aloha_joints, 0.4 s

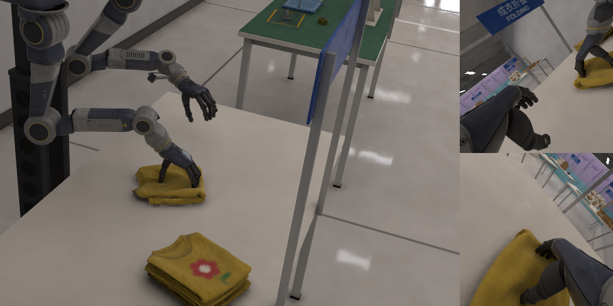R joints -3 1 -18 96 5 -62 -8, 430 -48 20, -2 -1 -100, 88 47 -3, 87, tips 15 -4 125, 21 97 126, 4 98 126, -13 98 121, -28 99 105. L joints 21 -29 11 118 65 -55 -72, 368 217 107, 44 -16 -89, -83 30 -46, 70, tips 15 -5 124, 21 -89 125, 4 -89 125, -13 -90 121, -27 -91 108. Torso joints 656. Base. Camera 1102 -1484 1051, -29 82 -50, 91 39 11
[0.372, -0.510, 0.188, 2.054, 1.128, -0.955, -1.256, 0.73, 0.015, -0.005, 0.124, 0.021, -0.089, 0.125, 0.004, -0.089, 0.125, -0.013, -0.090, 0.121, -0.027, -0.091, 0.108, -0.044, 0.011, -0.318, 1.677, 0.086, -1.075, -0.144, 0.90, 0.015, -0.004, 0.125, 0.021, 0.097, 0.126, 0.004, 0.098, 0.126, -0.013, 0.098, 0.121, -0.028, 0.099, 0.105, 0.656, 0.000, 0.000, 0.000]

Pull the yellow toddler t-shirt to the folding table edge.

[0.372, -0.510, 0.188, 2.054, 1.128, -0.955, -1.255, 0.73, 0.015, -0.004, 0.124, 0.021, -0.090, 0.125, 0.004, -0.089, 0.125, -0.013, -0.090, 0.121, -0.027, -0.092, 0.108, -0.126, 0.041, -0.387, 1.648, -0.130, -1.084, 0.250, 0.80, 0.016, 0.001, 0.126, 0.021, 0.094, 0.126, 0.004, 0.095, 0.125, -0.013, 0.091, 0.121, -0.028, 0.093, 0.108, 0.655, 0.000, 0.000, 0.000]
